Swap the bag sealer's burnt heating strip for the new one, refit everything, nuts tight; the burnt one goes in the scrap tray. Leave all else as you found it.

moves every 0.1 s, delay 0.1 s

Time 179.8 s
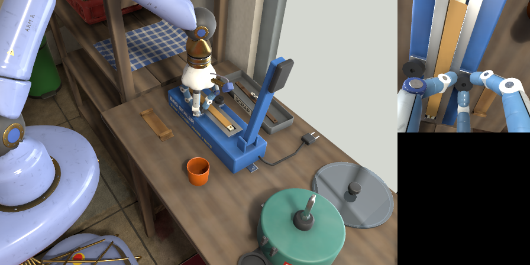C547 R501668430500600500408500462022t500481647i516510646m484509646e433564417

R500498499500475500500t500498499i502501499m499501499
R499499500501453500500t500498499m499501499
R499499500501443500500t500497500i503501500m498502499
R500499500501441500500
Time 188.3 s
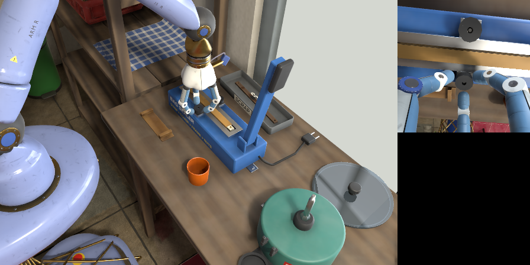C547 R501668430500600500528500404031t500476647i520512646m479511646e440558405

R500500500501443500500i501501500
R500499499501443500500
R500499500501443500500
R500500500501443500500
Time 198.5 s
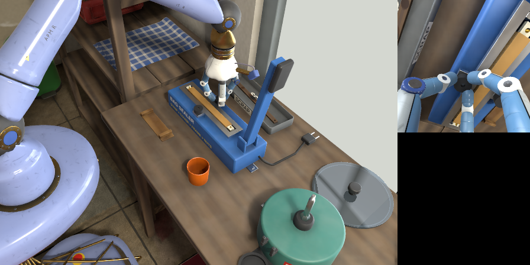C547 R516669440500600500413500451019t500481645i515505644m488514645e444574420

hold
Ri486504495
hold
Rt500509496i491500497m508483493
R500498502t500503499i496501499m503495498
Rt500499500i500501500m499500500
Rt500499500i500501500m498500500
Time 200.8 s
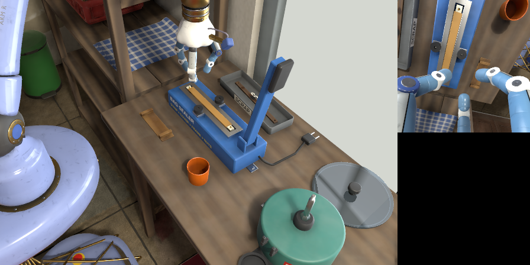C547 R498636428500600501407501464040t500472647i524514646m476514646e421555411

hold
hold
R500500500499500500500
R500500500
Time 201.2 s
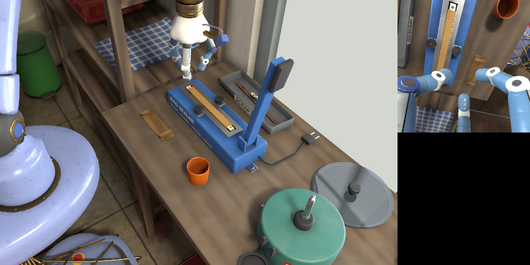C547 R496634427500600501407500464040t500472647i524514646m476514646e418554411

hold
hold
hold
hold
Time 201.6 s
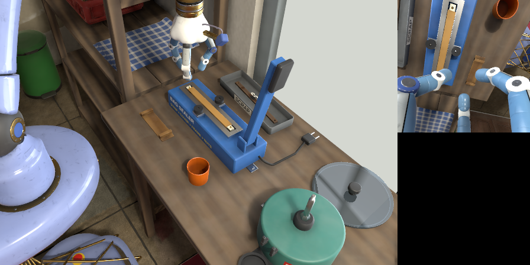C547 R496634427500600500407500464040t500472647i524514646m476514646e418554411

hold
hold
hold
hold
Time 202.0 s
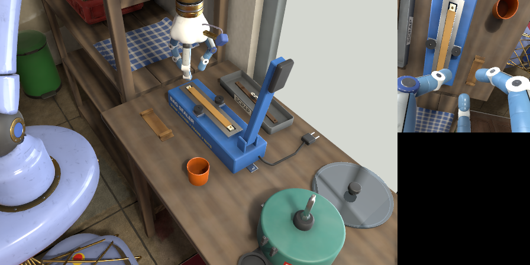C547 R496634427500600500407500464040t500472647i524514646m476514646e418554411

hold
hold
hold
hold
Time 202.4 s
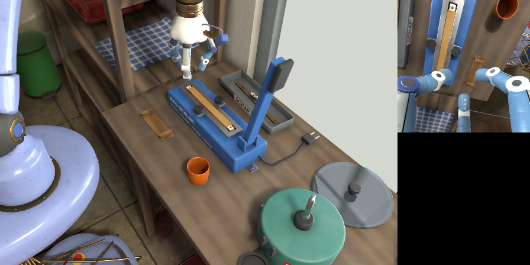C547 R496634427500600500407500464040t500472647i524514646m476514646e418554411

done
